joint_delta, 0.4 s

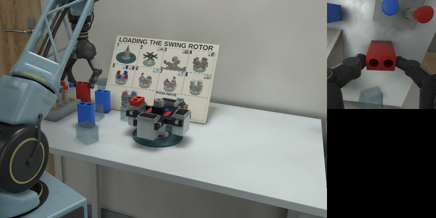R joints -17 41 39 83 -27 66 -58, 618 499 85, 0 0 -100, -47 88 0, 46, tips 0 -37 175, 30 111 168, 0 33 178, -30 109 169. Torso joints 321. Base. Camera -213 -663 514, 70 61 -36, 67 -74 3

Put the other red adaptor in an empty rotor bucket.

R502489505490508519495485t500508498i500489506m500489497r500494503
